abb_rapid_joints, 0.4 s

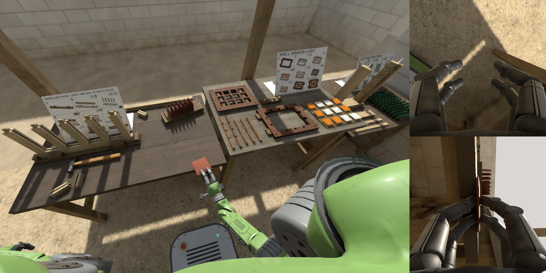R joints -20 -38 40 42 -3 55 -22, 443 -103 742, 98 20 0, 0 0 100, 0, tips 19 -7 147, 18 9 147, -18 9 147, -18 -7 147. L joints 72 18 16 63 146 107 -60, 243 692 755, 5 14 -99, 70 70 13, 50, tips 18 33 147, 18 -33 146, -18 -33 146, -18 33 147. Torso joints 699. Base. Head -14 53. Camera 103 -16 1538, 59 -15 -80, -24 -97 0
T_ROB_R: MoveAbsJ [-20.1,-38.1,40.4,41.6,-3.1,54.8,-22.5], vmax, fine, tool0;
T_ROB_R: g_MoveTo 0.2;
T_ROB_R: Set_thumb [18.6,-6.9,146.7];
T_ROB_R: Set_index [18.4,9.4,146.8];
T_ROB_R: Set_middle [-18.4,9.0,146.9];
T_ROB_R: Set_ring [-18.4,-7.4,146.7];
T_ROB_L: MoveAbsJ [71.8,17.9,15.6,63.1,146.1,106.7,-60.5], vmax, fine, tool0;
T_ROB_L: g_MoveTo 50.0;
T_ROB_L: Set_thumb [18.4,33.0,146.6];
T_ROB_L: Set_index [18.4,-33.0,146.3];
T_ROB_L: Set_middle [-18.4,-32.9,146.4];
T_ROB_L: Set_ring [-18.4,33.1,146.5];
Set_torso [699.3];
Set_base [0.0,0.0,0.0];
Set_head [-14.1,52.6];

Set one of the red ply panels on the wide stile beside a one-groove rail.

T_ROB_R: MoveAbsJ [-20.2,-40.3,42.0,43.3,-2.5,53.5,-22.4], vmax, fine, tool0;
T_ROB_R: g_MoveTo 0.0;
T_ROB_R: Set_thumb [18.6,26.3,124.6];
T_ROB_R: Set_index [18.4,-35.1,112.7];
T_ROB_R: Set_middle [-18.4,-35.6,112.7];
T_ROB_R: Set_ring [-18.4,32.9,114.4];
T_ROB_L: Set_thumb [18.4,32.9,146.6];
T_ROB_L: Set_index [18.4,-33.1,146.2];
T_ROB_L: Set_middle [-18.4,-33.1,146.3];
T_ROB_L: Set_ring [-18.4,33.5,146.5];
Set_base [-0.1,-0.2,0.0];
